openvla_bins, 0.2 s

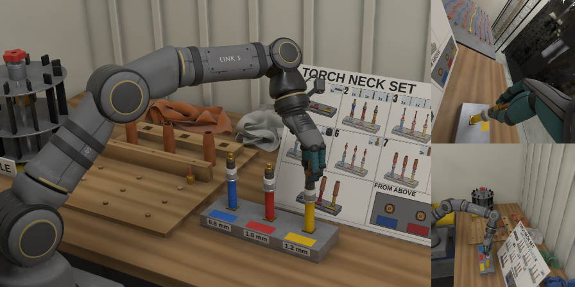R 174 54 1306, 5 89 46, 33 42 -85, 10, tips 12 27 105, 18 49 106, 4 50 105. Base. Camera 792, -5 -89 -45

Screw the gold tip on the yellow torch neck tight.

128 128 128 128 140 135 0 128 128 128 128 128 128 128 128 128 128 128 128
